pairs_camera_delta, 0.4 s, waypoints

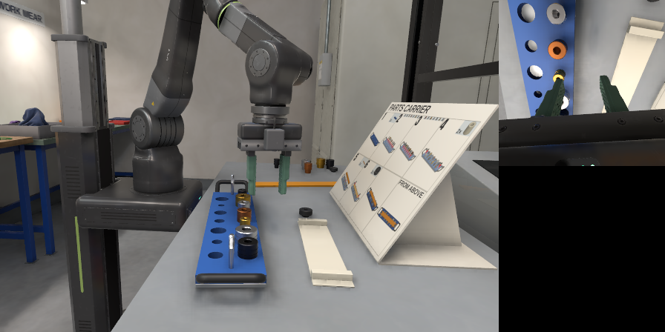R 34 41 628, -3 98 19, 98 -1 19, 48. Base. Camera 264, 2 -98 -20

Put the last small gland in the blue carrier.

position x=+41 y=-27 z=+140 rotation rx=+0.5 ry=-5.7 rz=-1.5 | base forward=+0 left=+0 turn_left=+0.0
